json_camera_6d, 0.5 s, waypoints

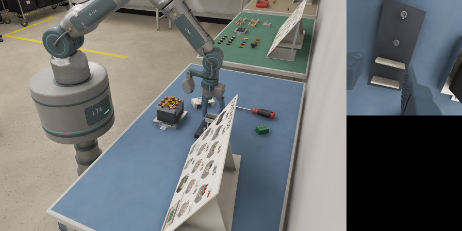R 139 -10 1185, -4 81 59, -90 -28 32, 61. Base. Camera 732, -2 -82 -57
{"arm": {"position": [0.139, -0.010, 1.185], "rotation": [-0.428, 0.520, -0.739, -0.903, -0.284, 0.323], "gripper": 0.061}, "base": [0.000, 0.000, 0.000]}

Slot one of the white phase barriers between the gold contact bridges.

{"arm": {"position": [0.136, -0.004, 1.185], "rotation": [-0.427, 0.523, -0.737, -0.903, -0.279, 0.325], "gripper": 0.061}, "base": [0.000, 0.000, 0.000]}
